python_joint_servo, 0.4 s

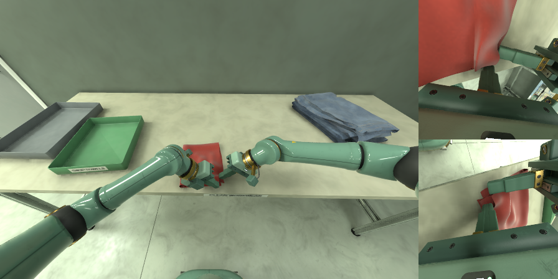R joints 84 42 -102 104 -91 41 -142, 454 -52 818, -1 67 -74, 0 74 67, 0. L joints 44 25 -55 108 87 -83 -96, 418 -23 817, 0 -66 -75, 0 -75 66, 0. Torso joints 271. Base. Head 0 46. Camera 173 0 1308, 70 0 -72, 0 -100 0
right.servo_j([1.460, 0.731, -1.773, 1.820, -1.595, 0.718, -2.472])
right.gripper.move(0.000)
left.servo_j([0.773, 0.431, -0.962, 1.892, 1.515, -1.441, -1.682])
left.gripper.move(0.000)
torso.move(0.271)
base.move(0.000, 0.000, 0.000)
head.move(0.000, 0.798)

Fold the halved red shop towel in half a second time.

right.servo_j([1.457, 0.725, -1.776, 1.812, -1.598, 0.718, -2.471])
left.servo_j([0.778, 0.411, -0.970, 1.871, 1.508, -1.441, -1.682])
head.move(0.000, 0.799)
